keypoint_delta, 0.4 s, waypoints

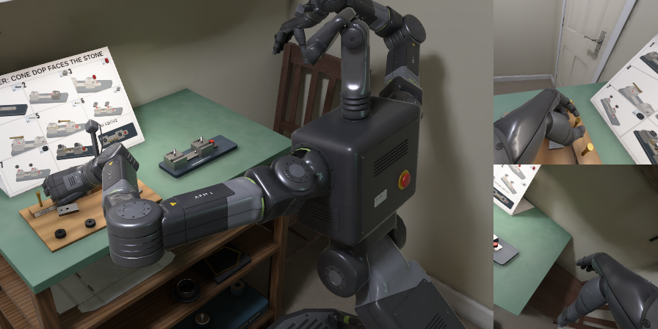R 143 557 1432, 0 100 0, -72 0 69, 96, tips 15 -12 123, 21 106 124, 4 106 125, -13 107 122, -28 104 102. L -453 744 1016, -45 64 62, 81 -1 59, 9, tips 15 -29 124, 16 -64 126, 6 -44 74, -10 -40 66, -22 -39 60. Camera 810, 1 55 83, 100 -2 0

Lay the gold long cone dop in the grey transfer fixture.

R500500500500500500500500500 L500504500504499502496499496t500500500i500500500m500500500r500500499l500500500
